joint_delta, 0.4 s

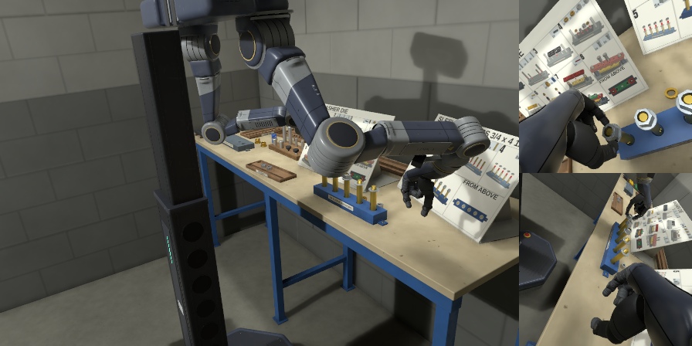R joints 84 50 -80 67 86 -90 -102, 376 -405 143, 0 -1 -100, 14 99 -1, 23, tips 16 20 124, 15 73 125, 7 43 74, -10 41 66, -21 39 60. L joints 38 14 -84 95 -18 -75 59, 439 54 120, 0 0 -100, -99 -17 0, 14, tips 16 -26 123, 16 -68 125, 6 -43 72, -10 -40 65, -21 -39 59. Torso joints 808. Base. Camera -357 -979 595, 43 83 -35, 87 -48 -8

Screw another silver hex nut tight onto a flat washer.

R500500500499500500500499t500500500i500500500m500500500r500500500l500500500 L500499499499500500500496t500497501i500504501m500500502r500500501l500500502 B500500500
